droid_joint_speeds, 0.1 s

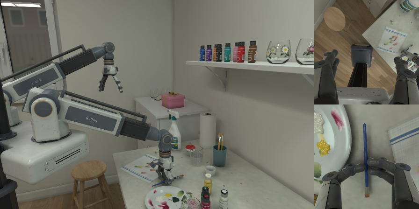R joints 45 66 106 0 -67 -103, 389 -512 8, 0 0 -100, 53 85 0, 3, tips 0 -11 129, 12 9 130, -12 9 130. L joints -29 112 169 0 -112 119, 528 -95 441, 0 0 -100, 0 -100 0, 126, tips 0 75 145, 12 -74 147, -12 -74 147. Torso joints 694. Camera -465 -911 639, 87 44 -23, 45 -89 -3

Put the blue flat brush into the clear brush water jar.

[-0.01, 0.11, -0.026, 0.00, -0.11, 0.01, 1.00, 0.000, 0.000, 0.000, 0.000, 0.000, 0.000, 0.000, 0.000, 0.000, 0.00, 0.00, 0.000, 0.00, 0.00, 0.00, 0.00, 0.000, 0.000, 0.000, 0.000, 0.000, 0.000, 0.000, 0.000, 0.000, 0.000]
